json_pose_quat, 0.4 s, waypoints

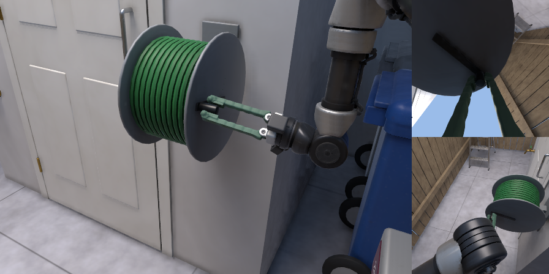R 535 -269 958, 99 9 12, 1 74 -68, 21. Camera 225 338 1253, 41 -78 -47, -88 -48 2
{"arm": {"position": [0.535, -0.269, 0.958], "rotation": [0.709, -0.271, 0.605, -0.241], "gripper": 0.021}}

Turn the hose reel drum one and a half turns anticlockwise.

{"arm": {"position": [0.538, -0.266, 0.931], "rotation": [0.707, -0.261, 0.617, -0.227], "gripper": 0.035}}
